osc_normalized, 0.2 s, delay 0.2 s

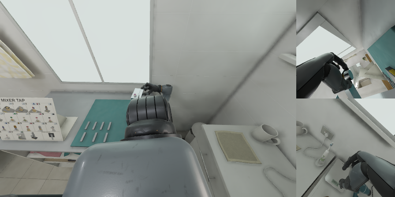R 559 -137 291, 0 0 -100, 100 -9 0, 15, tips 17 25 123, 25 68 125, 6 44 75, -13 40 66. L 56 665 151, -82 -57 1, 56 -81 -19, 14, tips 17 -26 123, 25 -67 124, 6 -45 63, -14 -43 56. Base. Head 85 46. Camera 57 81 682, 6 69 -72, 100 -9 0

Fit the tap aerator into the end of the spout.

[0.000, 0.000, 0.000, 0.000, 0.000, 0.000, 0.69, 0.000, 0.000, 0.000, 0.000, 0.000, 0.000, 0.000, 0.000, 0.000, 0.000, 0.000, 0.000, -0.004, 0.001, -0.012, 0.000, 0.000, 0.000, 1.00, 0.000, 0.000, 0.000, 0.000, 0.000, 0.000, 0.000, 0.000, 0.000, 0.000, 0.000, 0.000, 0.000, 0.000, 0.000, 0.000, 0.000]
